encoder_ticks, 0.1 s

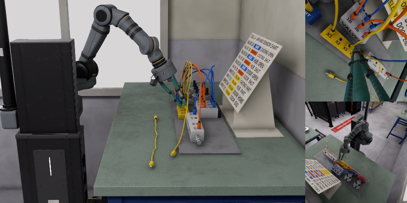R joints 44 69 20 111 19 27 -140, 35 -562 940, -3 -50 -86, -1 -86 50, 18. Torso joints 683. Base. Camera -1587 -400 1444, 96 -2 -29, -2 -100 -1
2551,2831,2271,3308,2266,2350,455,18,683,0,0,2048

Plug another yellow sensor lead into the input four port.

2544,2838,2283,3316,2294,2326,436,0,683,0,0,2048
